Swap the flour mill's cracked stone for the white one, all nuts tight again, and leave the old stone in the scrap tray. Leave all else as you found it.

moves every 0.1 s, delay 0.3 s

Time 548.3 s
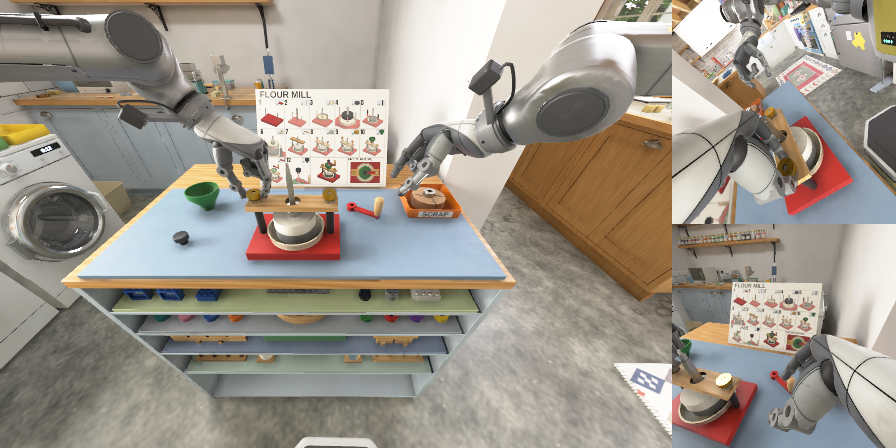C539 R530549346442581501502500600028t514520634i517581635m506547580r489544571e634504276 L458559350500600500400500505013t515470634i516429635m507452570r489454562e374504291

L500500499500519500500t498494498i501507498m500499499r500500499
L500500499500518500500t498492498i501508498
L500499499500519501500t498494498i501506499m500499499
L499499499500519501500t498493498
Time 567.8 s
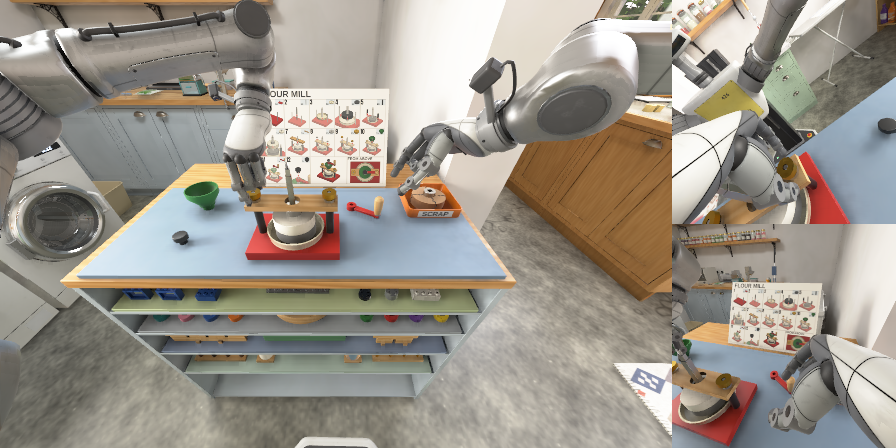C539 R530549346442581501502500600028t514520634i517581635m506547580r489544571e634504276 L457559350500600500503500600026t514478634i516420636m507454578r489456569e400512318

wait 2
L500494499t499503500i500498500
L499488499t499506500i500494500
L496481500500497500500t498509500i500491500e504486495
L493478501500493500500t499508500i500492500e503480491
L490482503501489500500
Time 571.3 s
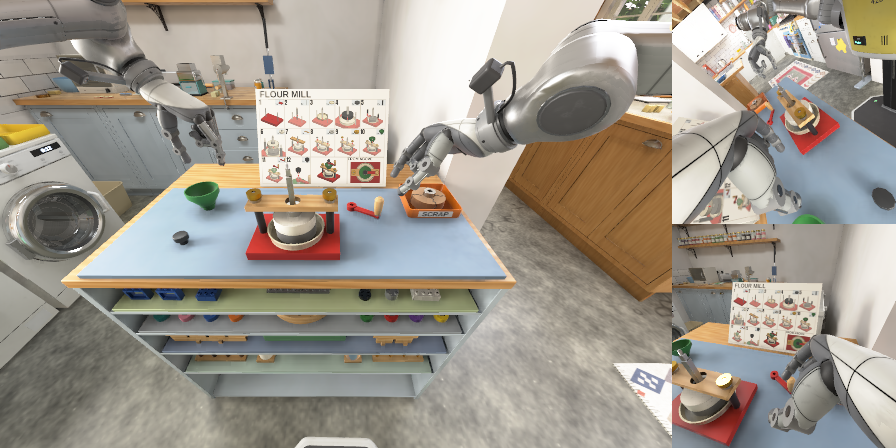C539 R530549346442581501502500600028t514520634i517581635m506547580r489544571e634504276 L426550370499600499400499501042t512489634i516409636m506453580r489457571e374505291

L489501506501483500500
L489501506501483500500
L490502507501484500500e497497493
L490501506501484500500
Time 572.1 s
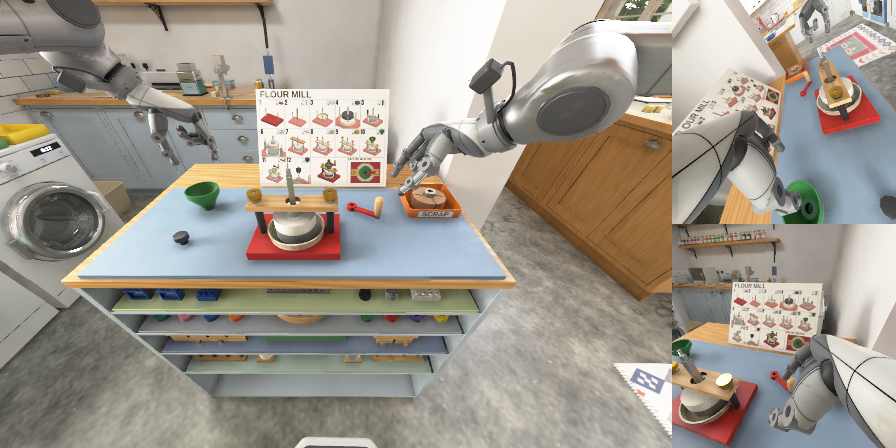C539 R530549346442581501502500600028t514520634i517581635m506547580r489544571e634504276 L417552376499600499411499454042t512489634i516409636m506453580r489457571e369504284

L493511506501483500500e500497496
L494511506501483501500
L494511505501483501500
L494511504500485500500
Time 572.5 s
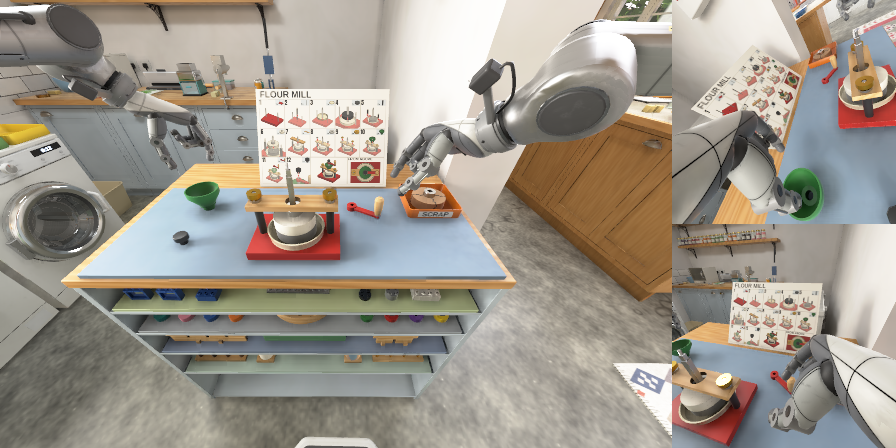C539 R530549346442581501502500600028t514520634i517581635m506547580r489544571e634504276 L413556379500600499425499434042t512489634i516409636m506453580r489457571e368503281

L495511504500487500500
L496507503501491500500
L498503501501494501500
L499501500
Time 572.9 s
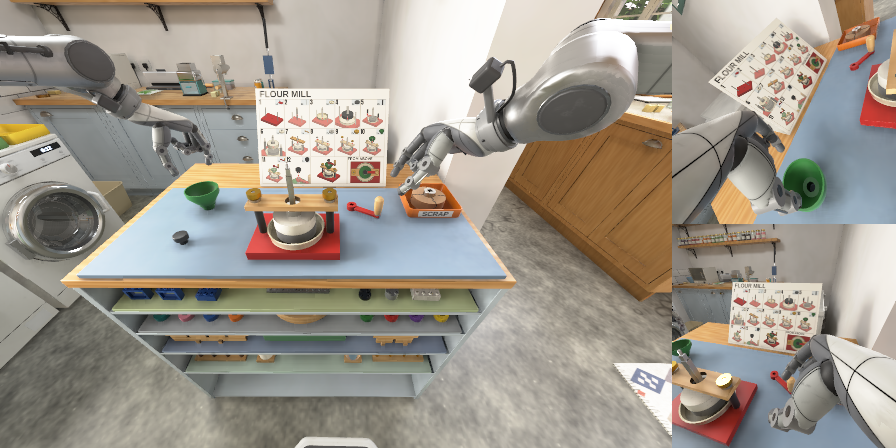C539 R530549346442581501502500600028t514520634i517581635m506547580r489544571e634504276 L410561382500600498442499419042t512489634i516409636m506453580r489457571e368502280

hold
L500499499500500500500
hold
hold
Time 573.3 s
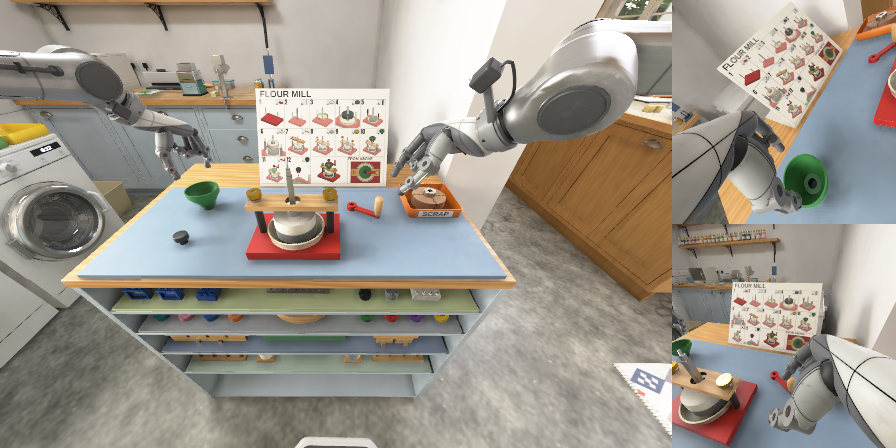C539 R530549346442581501502500600028t514520634i517581635m506547580r489544571e634504276 L410562383500600499448499414042t512489634i516409636m506453580r489457571e368502279

Lt500502500i501496500m500500504
L501499499t499509501i504489501m499494524
Lt497516500i506483500m499477544
Lt497517499i507484499m500443547
Lt498512498i506490499m501442529
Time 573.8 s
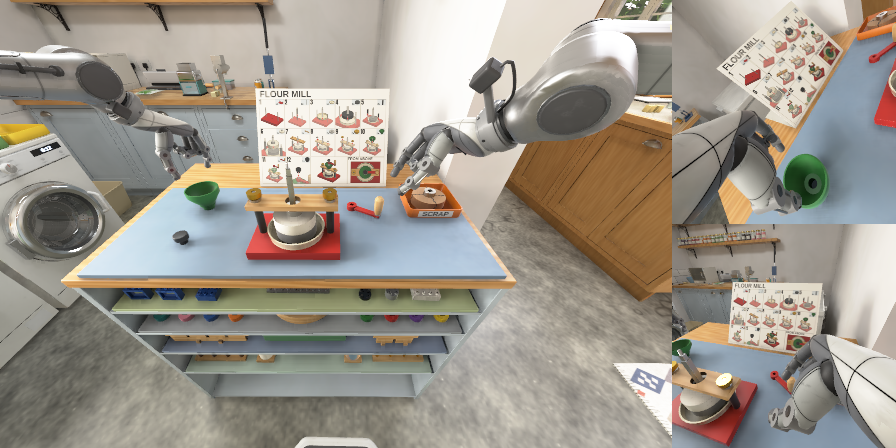C539 R530549346442581501502500600028t514520634i517581635m506547580r489544571e634504276 L409562383500600499448499414044t512490634i517407636m506454583r489457571e368502279

Lm501463508
Lm501484500
hold
hold
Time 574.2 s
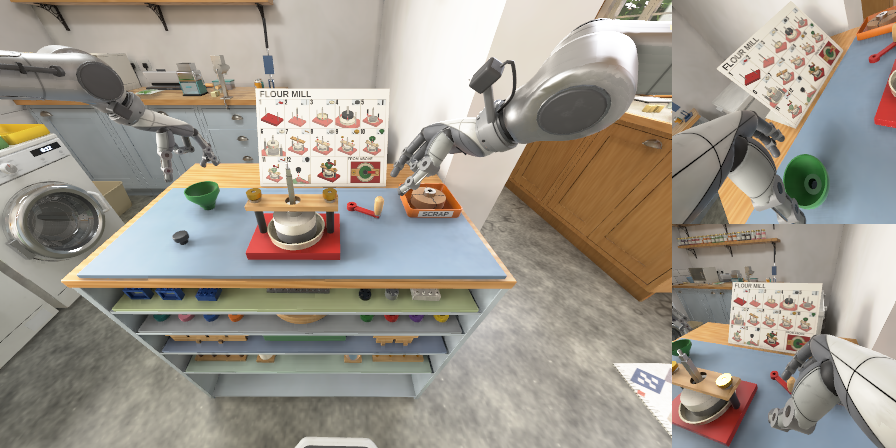C539 R530549346442581501502500600028t514520634i517581635m506547580r489544571e634504276 L410562383500600499448499414101t509509633i525388635m506397636r489457571e368502279

L500502498
L500505498
L500510499
L500514499
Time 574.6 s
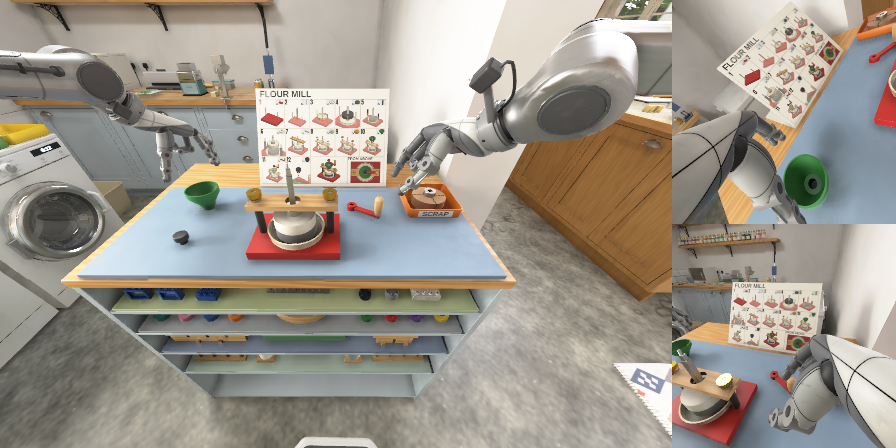C539 R530549346442581501502500600028t514520634i517581635m506547580r489544571e634504276 L410562383500600499448499414104t509510633i525390636m507388635r489457571e368502279

L501518499
L501520499e502502506
L501518499
L501515499
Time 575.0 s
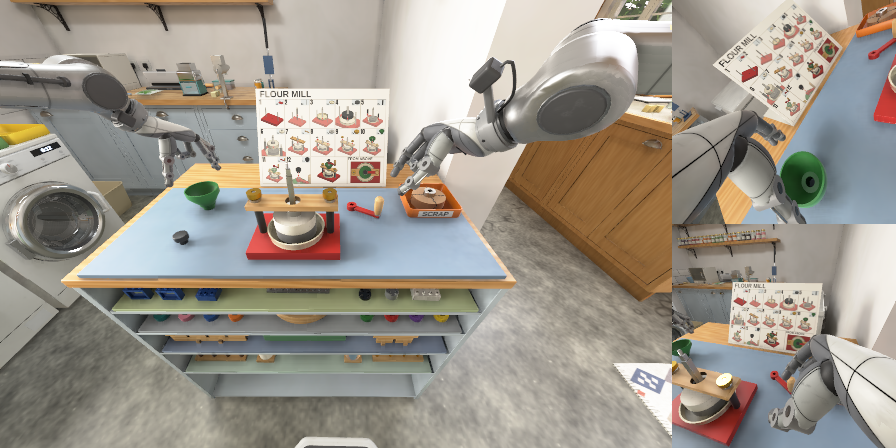C539 R530549346442581501502500600028t514520634i517581635m506547580r489544571e634504276 L410567383500600499448499414104t509510633i525390636m507388635r489457571e367504280

L501511499
L501507499
hold
L500500499
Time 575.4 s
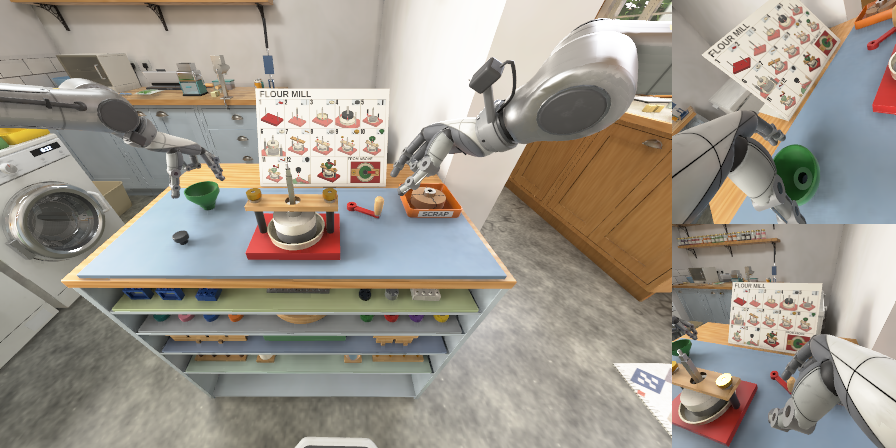C539 R530549346442581501502500600028t514520634i517581635m506547580r489544571e634504276 L410575383500600499448499414104t509510633i525390636m507388635r489457571e367505281

hold
hold
hold
hold
hold
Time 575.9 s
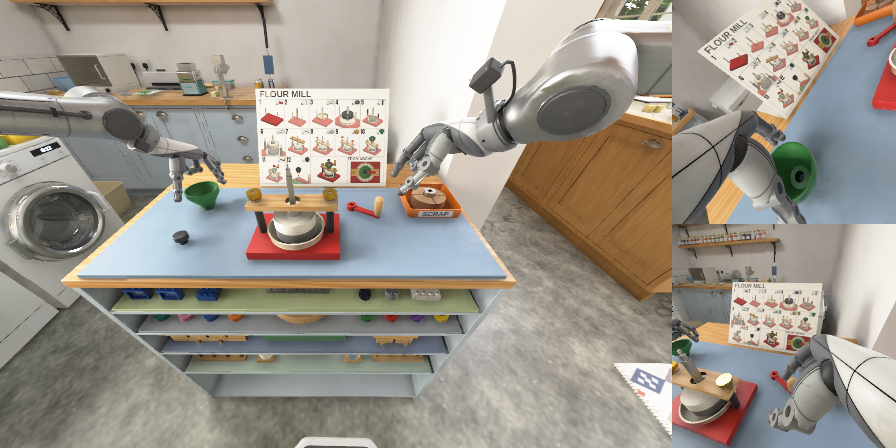C539 R530549346442581501502500600028t514520634i517581635m506547580r489544571e634504276 L410576383500600499448499414104t509510633i525390636m507388635r489457571e367505281

L501498499
hold
L501499499
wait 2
Lt501494501i500501500m500504500
Lt501493501i500503500m500505500
Li500501499m500505500
Lt501496500i500498499m500505500
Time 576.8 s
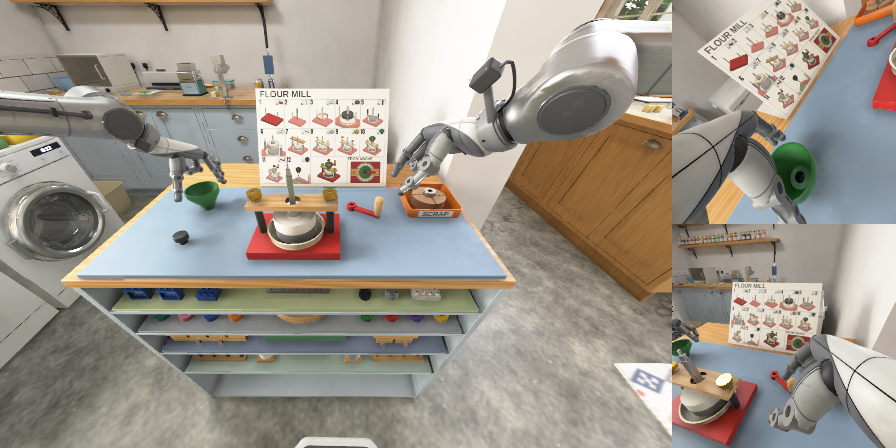C539 R530549346442581501502500600028t514520634i517581635m506547580r489544571e634504276 L410576383500600499448499414103t509509633i525391636m507388635r489457571e367505282

Lt501497500m500505500
Lt501496500i501496498m500505500
Lt501496500i501491498m500505500
Lt501496500m500505500
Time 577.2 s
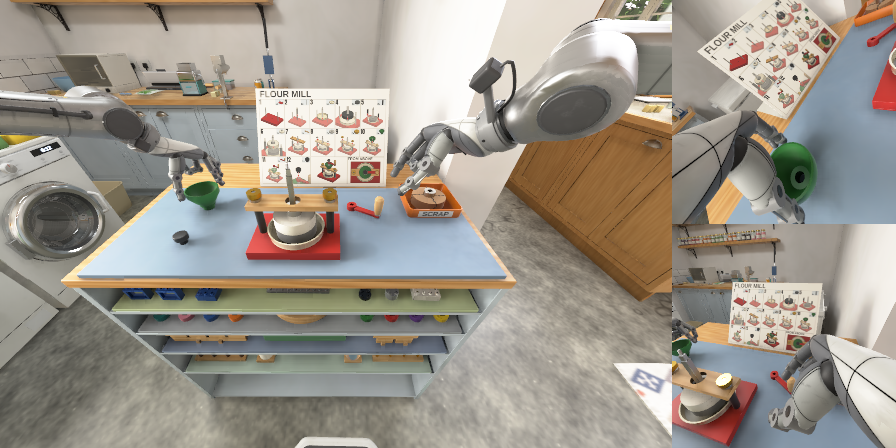C539 R530549346442581501502500600028t514520634i517581635m506547580r489544571e634504276 L410576383500600499448499414089t510501634i525397637m507396635r489457571e367505282

Lt501496500m500505500
Lt500501500m500505500
Lt500499500m500501500
Lt500495500i499500500m500502500r500500499
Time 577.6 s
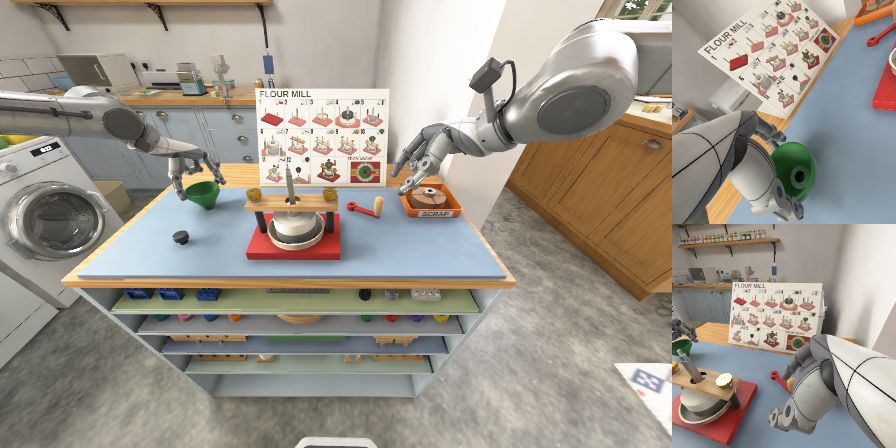C539 R530549346442581501502500600028t514520634i517581635m506547580r489544571e634504276 L410576383500600499448499414085t511497634i526391636m507401635r489457571e367505282

Lt501489501i500502501m500503500r500500497
Lt500489501i500503501m500504500
Lt500490500m500506500r500500497
Lt500492500r500500497
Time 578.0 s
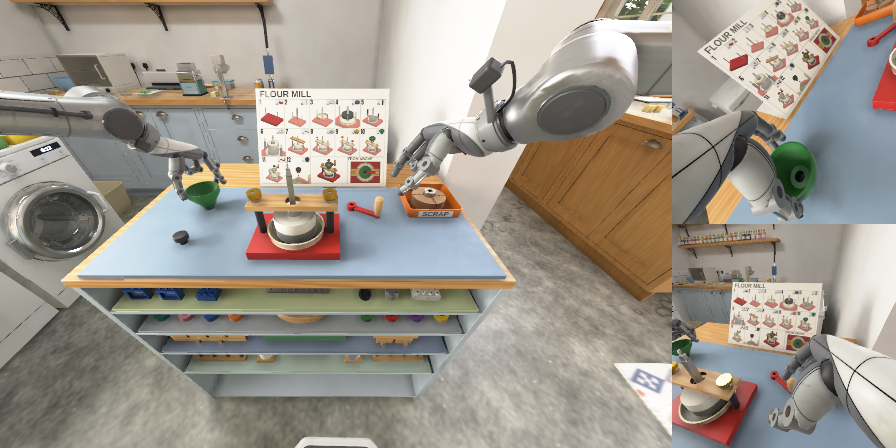C539 R530549346442581501502500600028t514520634i517581635m506547580r489544571e634504276 L410576383500600499448499414083t511496634i525391636m507402635r489456570e367505282

Lt500493499i500501500m500508499r500500497
Lt499493500r500500497
Lt499493500r500499497
Lt500489500i500502500m500509499r500499497
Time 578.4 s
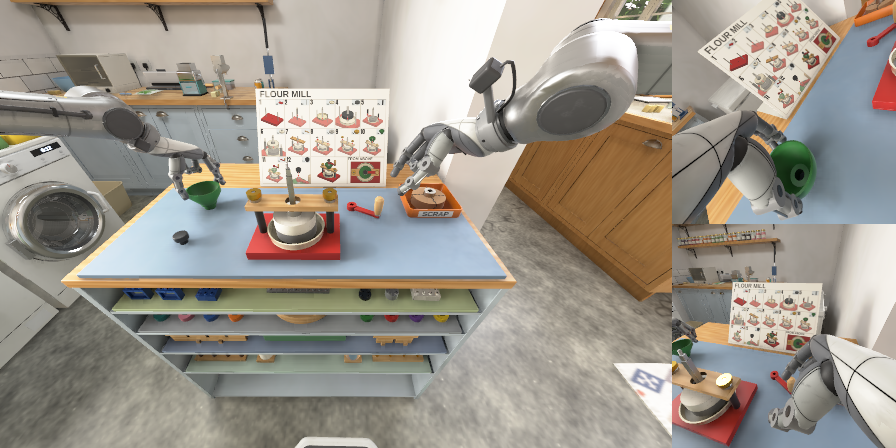C539 R530549346442581501502500600028t514520634i517581635m506547580r489544571e634504276 L410576383500600499448499414080t511494634i525394637m507401635r489456566e367505282

Lt500488500r500499497
Lt500487500i500502501m500509500
Lt500487500m500510500r500499498
Lt500488499i500502500
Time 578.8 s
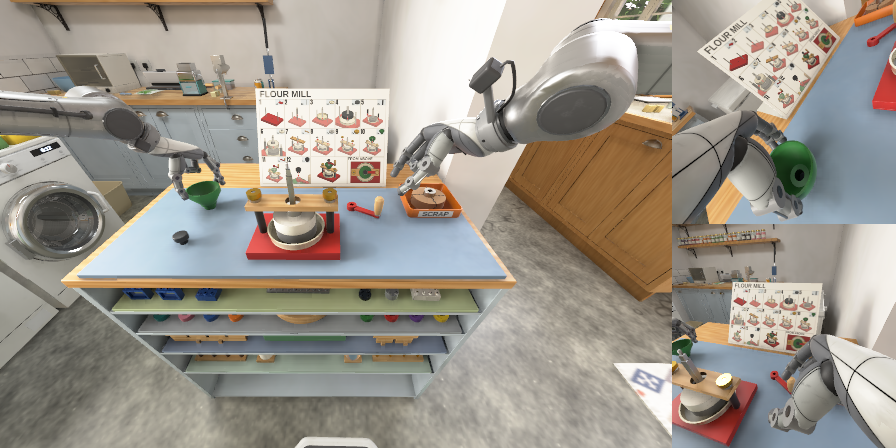C539 R530549346442581501502500600028t514520634i517581635m506547580r489544571e634504276 L410576383500600499448499414079t511494634i525396637m507402635r489455562e367505282

Lt499489500m500511499r500498499
Lt499489500
Lt499489500
Lt499488500
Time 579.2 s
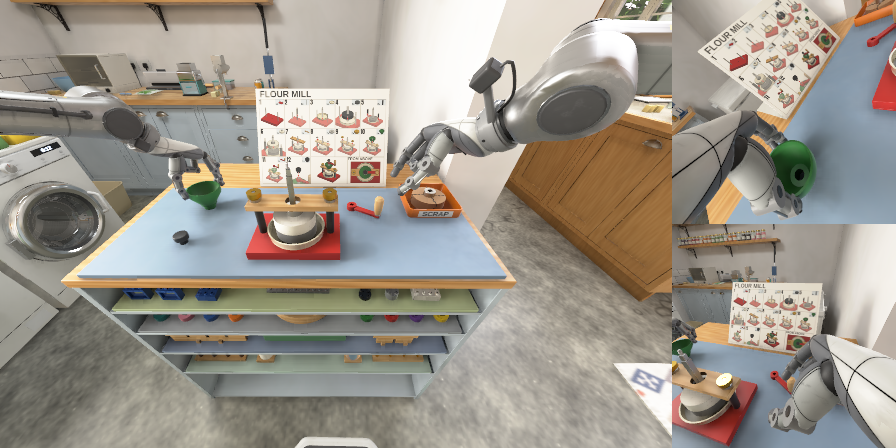C539 R530549346442581501502500600028t514520634i517581635m506547580r489544571e634504276 L410576383500600499448499414077t511493634i525398637m507401636r489454560e367505282

Lt499488500
Lt499488500
Lt499488500
Lt499489500
Lt499489500
Lt499488500
Lt499488499
Lt499488499
Lt499489500
Lt499489500
Lt499489500
Lt499488500
Lt498488500
Lt498488500
Li500497499
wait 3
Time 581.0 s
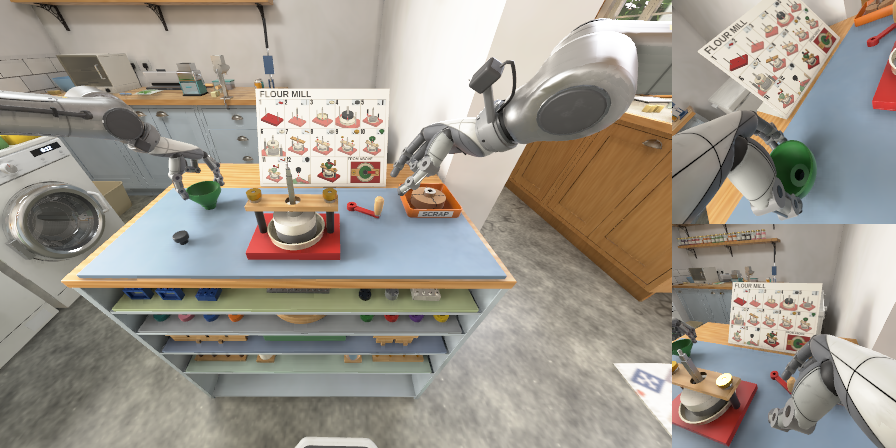C539 R530549346442581501502500600028t514520634i517581635m506547580r489544571e634504276 L410576383500600499448499414078t511493634i525397637m507401635r489453560e367505282

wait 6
Lt500501500i500501500m501500500r500504511
Li500503499
Lr500502509
Lt500501500i500503500m499500500
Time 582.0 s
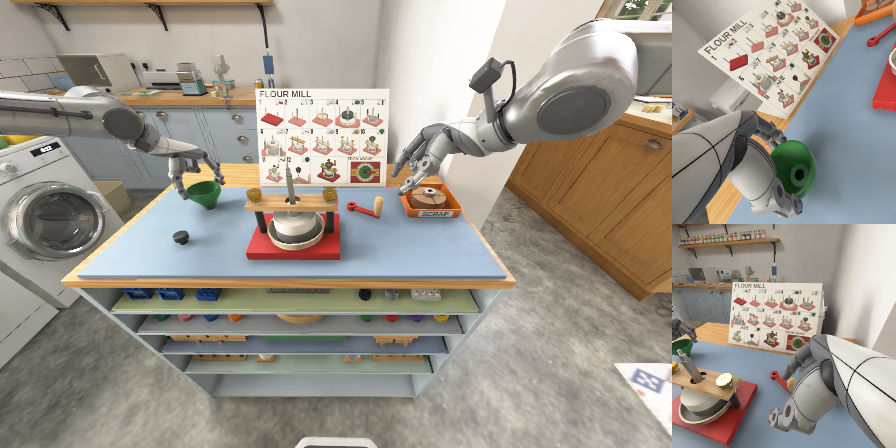C539 R530549346442581501502500600028t514520634i517581635m506547580r489544571e634504276 L410576383500600499448499414080t511494634i525395636m507401635r489455562e367505282

Li500505500
Li500506500
hold
Lt500496500i500501500m500502500
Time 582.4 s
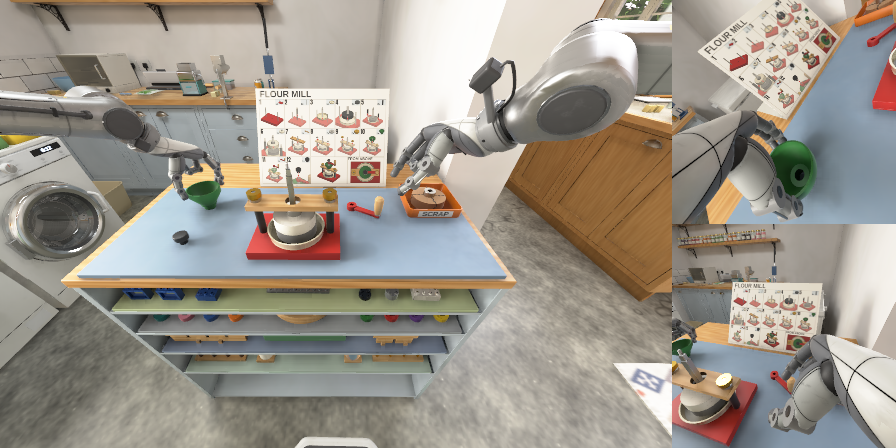C539 R530549346442581501502500600028t514520634i517581635m506547580r489544571e634504276 L410576383500600499448499414080t511496634i525400636m507400635r489457571e367505282

Lt501488501i500503501m500505500r500500498
Lt501482500i500506501m500508500r500500497
Lt501482500i499509501m500508500r500500497
Lt500483499i499510500m500509499r500500497
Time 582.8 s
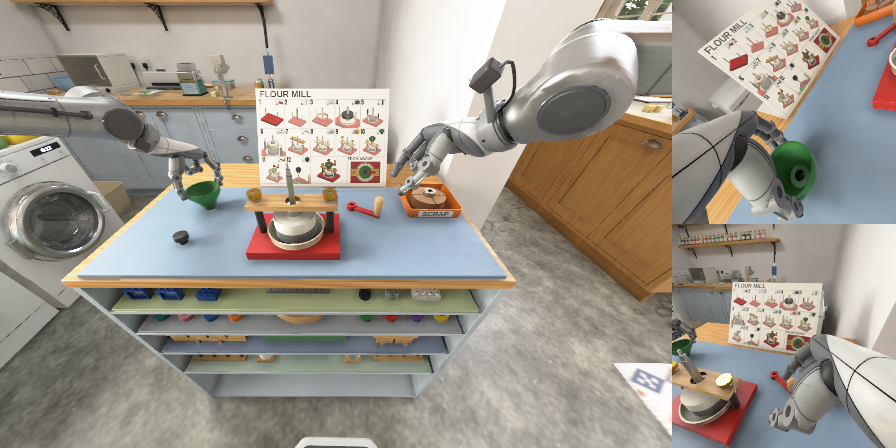C539 R530549346442581501502500600028t514520634i517581635m506547580r489544571e634504276 L410576383500600499448499414078t511495634i525402635m506401635r489457571e367505282

Lt500483499r500500497
L500496499t500483499r500500497
L500491499t500483499r500499497
L501483499t500483499r500499497
L502475499t500483499r500499497
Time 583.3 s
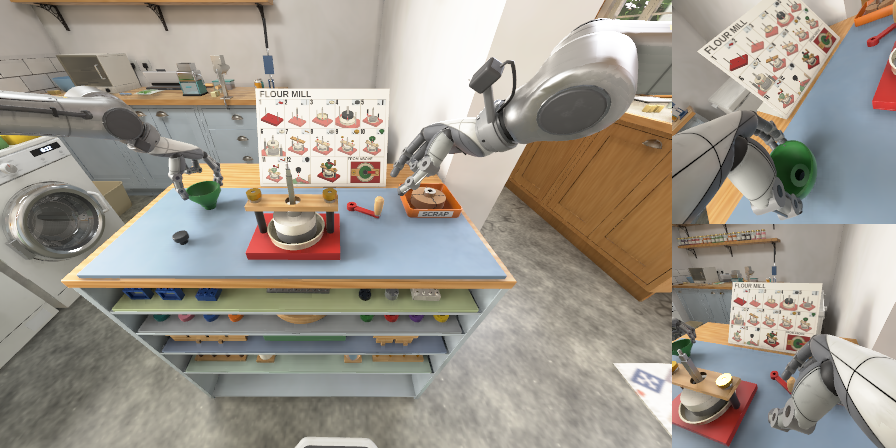C539 R530549346442581501502500600028t514520634i517581635m506547580r489544571e634504276 L410576383500600499448499414075t511494634i526403636m506402635r489456566e367505281

L503469497t500482499i499508500r500499497
L505466496t500482499e505490497
L508464494t500483499r500499498
L509465494t500483499r500499499
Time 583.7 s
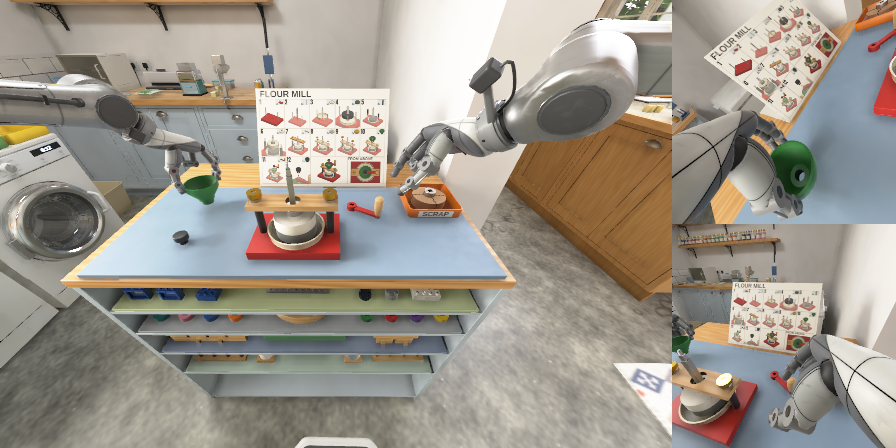C539 R530549346442581501502500600028t514520634i517581635m506547580r489544571e634504276 L410569383500600499448499414075t511494634i526403636m506403635r489455562e367503280

L510465493t500483500
L511465493t500483500e506488499
L512466493t500483500
L513468492t500483499
